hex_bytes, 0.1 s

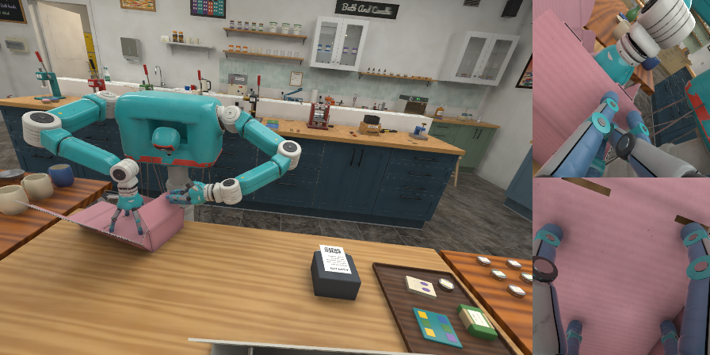R -452 574 753, 1 100 -1, 72 0 70, 126, tips 0 -73 123, 74 0 123, 0 72 123, -73 0 124. L -292 434 743, -97 21 10, -21 -98 2, 0, tips 0 -19 115, 13 0 130, 0 -24 132, -17 0 131. Base. Camera 1387, 4 41 91, 100 -9 0

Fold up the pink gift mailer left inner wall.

8008008008008008000008008008008008008008008008008008008007F7800832800800800FFB8008008008008008008008147F3800800800800800800
